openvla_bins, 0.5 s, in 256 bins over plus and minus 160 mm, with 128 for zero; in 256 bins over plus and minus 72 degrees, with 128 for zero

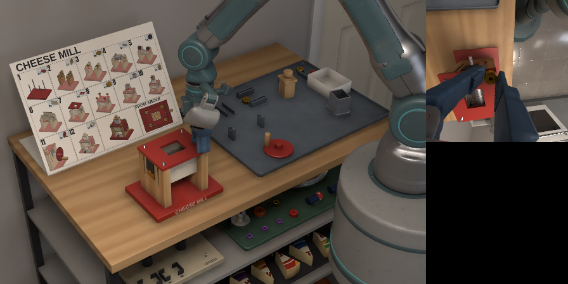R -24 11 1699, 3 86 50, 28 48 -83, 25. Base. Camera 1165, 1 -81 -59

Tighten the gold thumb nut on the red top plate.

122 128 128 128 172 161 1 128 128 128
